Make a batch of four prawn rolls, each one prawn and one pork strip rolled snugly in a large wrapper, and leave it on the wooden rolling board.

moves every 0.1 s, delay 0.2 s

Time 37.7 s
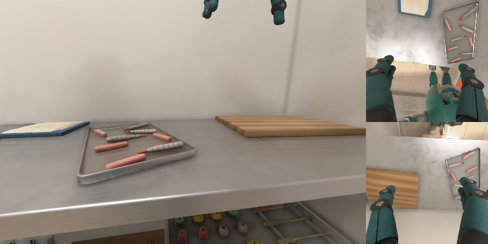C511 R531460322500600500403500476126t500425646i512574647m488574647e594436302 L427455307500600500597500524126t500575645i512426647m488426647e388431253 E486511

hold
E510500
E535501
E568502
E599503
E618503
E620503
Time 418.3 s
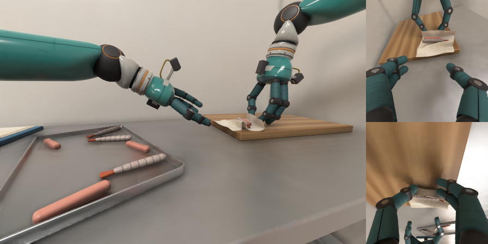C512 R551517344477597500517504402038t500472646i512527647m488527647e614446290 L511515343583550525514525404079t500549645i512453647m488452647e409487275 E482512

R496498501 L502501506499498504500
R496499501 L502501506499498505500
R495499500 L502501507500498505500
R495499500 L502501506500497505500
R496499500 L502502505499497505500
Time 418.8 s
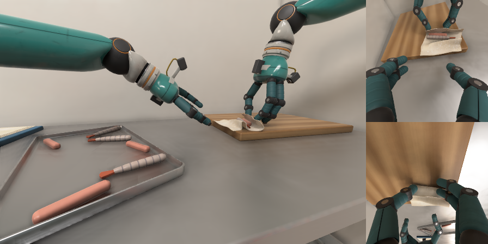C512 R548516344477597500517504402038t500472646i512527647m488527647e613446292 L512516346578557527516525404079t500549645i512453647m488452647e412482278 E482512

R497499500 L502502505499498504500
R497499500 L503502505499498504500
R496500500 L504502505500499503500
R496500500 L506503505500499502500
R496501500 L506507506
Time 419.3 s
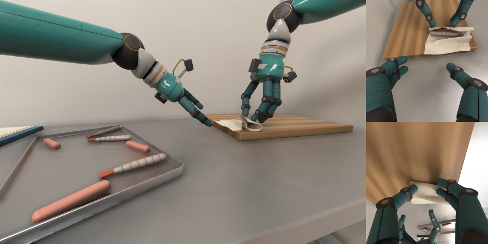C512 R546516344477597500517504402038t500472646i512527647m488527647e612445293 L513517349572563530517525405079t500549645i512453647m488452647e417477280 E482512

R496502500 L507508507
R497503500 L507508506
R498503499 L505505504
L503502501
hold
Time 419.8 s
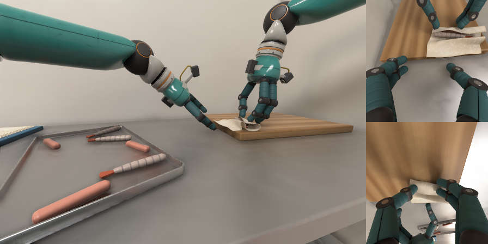C512 R545517344477597500517504402038t500472646i512527647m488527646e611445294 L517520352571564530518525405079t500549645i512453647m488452647e422480282 E482512

hold
hold
hold
Rm500501500
hold
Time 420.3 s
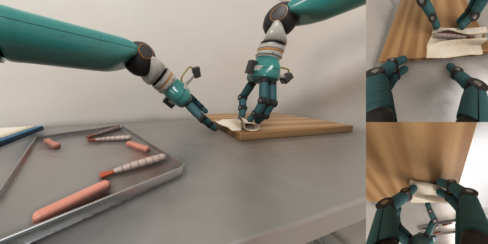C512 R544517344477597500517504402038t500472646i512527647m488526646e611445294 L517520352571564530518525405079t500549645i512453647m488452647e422480282 E482512

Rt500501500
Rm500502501
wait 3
L501501500
L502502500
Rm500502501 L503502500
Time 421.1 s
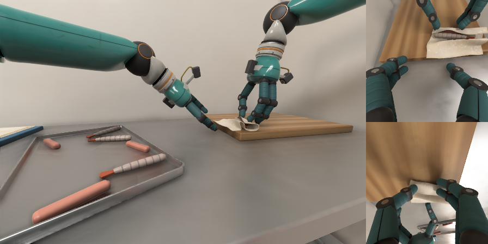C512 R544517344477597501517505402038t500472646i512527647m488527646e611445294 L517520352571564530518525405079t500549645i512453647m488452647e422480282 E482512

L504502501
L504502501
R500502500 L504502500
Rm500503501 L504501500
L504501501
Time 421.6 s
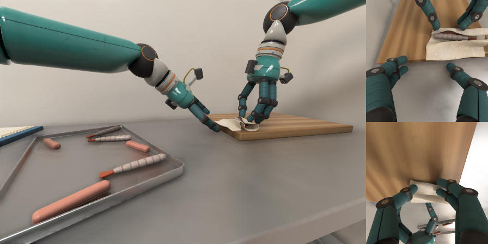C512 R544517344477597501517505402037t500472646i512527647m488526647e611445294 L519521352571564530518525405079t500549645i512453647m488452647e424480282 E482512

L504501501
L504501501e504496502
L505501501t500501501
L505500501
L503499501
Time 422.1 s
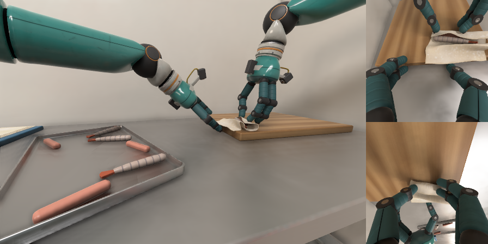C512 R544517344477597500517505402037t500472646i512527647m488527647e611445294 L521521353571564530518525405079t500549645i512453647m488452647e426479283 E482512

L504498501500500500500
Rt500499500 L504496501t500501500
Rm500503501 L504495500
L504493500
Rm500504501 L504493500
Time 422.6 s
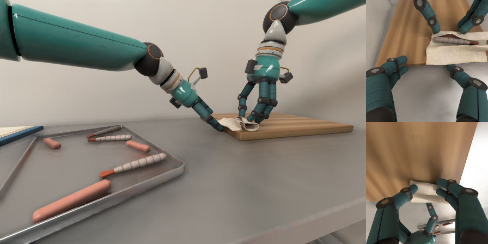C512 R544516345477597500517504402038t500472645i512527647m488527647e611445294 L521521353571565529517525405080t500550646i512453647m488452647e427479283 E482512

L505493501t500499500
L505493501
Rt500501500m500503500 L505493501t500498500
L506494501t500497500
L506495501
